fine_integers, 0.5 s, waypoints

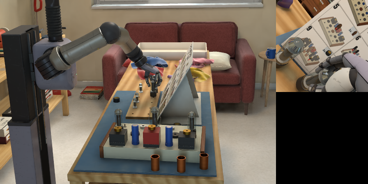R 465 158 84, 0 0 -100, 100 0 0, 23, tips 13 22 104, 20 58 105, 6 58 105, -8 34 50. Base. Camera 669 -1846 718, -13 94 -31, 99 13 -3
46533,15775,8418,22160,22219,-32,2291,1299,2208,10411,2018,5756,10498,579,5764,10466,-823,3367,5040,0,0,0

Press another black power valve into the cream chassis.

46533,15775,10818,22199,22240,96,795,1487,4117,9795,1870,4724,10208,526,4720,10076,-822,3469,4782,9,1,-1
